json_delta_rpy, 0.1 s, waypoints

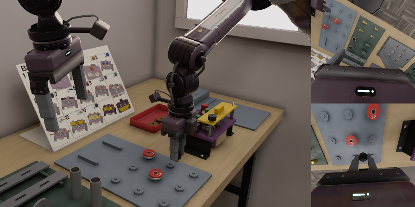R 458 -25 80, 0 0 -100, 2 -100 0, 25. L 524 287 304, -4 -14 -99, -36 92 -12, 110. Base. Camera 85 652 541, 51 -77 -38, -82 -57 3

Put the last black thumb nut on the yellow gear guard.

{"right": {"position": {"x": -3.3, "y": -63.0, "z": 87.1}, "rotation": {"roll": 0.0, "pitch": 0.5, "yaw": 19.5}, "grip": 0.19}, "left": {"position": {"x": 0.0, "y": 0.0, "z": -0.1}, "rotation": {"roll": 0.1, "pitch": 0.0, "yaw": 0.0}}, "base": {"forward": 0.1, "left": 0.1, "turn_left": 0.0}}
